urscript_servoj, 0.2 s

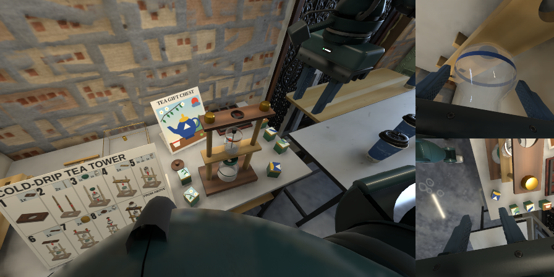R joints 129 73 -103 122 -67 105 -46, 335 -310 446, 0 0 -100, 99 12 0, 46. L joints 76 86 -114 85 50 -29 69, 417 639 129, 46 35 -82, -61 80 0, 107. Torso joints 487. Base. Head -15 48. Camera 105 -20 653, 65 -17 -74, -26 -97 0
servoj([2.2581, 1.2738, -1.7917, 2.1217, -1.1694, 1.8362, -0.8066]) # right
rq_move(149) # right
servoj([1.3259, 1.5017, -1.9947, 1.4749, 0.8795, -0.5020, 1.2008]) # left
rq_move(6) # left
set_torso([0.487])
set_base([0.000, 0.000, 0.0000])
set_head([-0.2611, 0.8392])

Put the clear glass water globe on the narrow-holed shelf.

servoj([2.2564, 1.2755, -1.7929, 2.1238, -1.1716, 1.8342, -0.8067]) # right
servoj([1.3712, 1.4541, -2.0890, 1.4132, 0.8860, -0.4529, 1.2284]) # left
set_torso([0.488])
set_base([0.000, 0.000, 0.0001])
set_head([-0.2635, 0.8382])
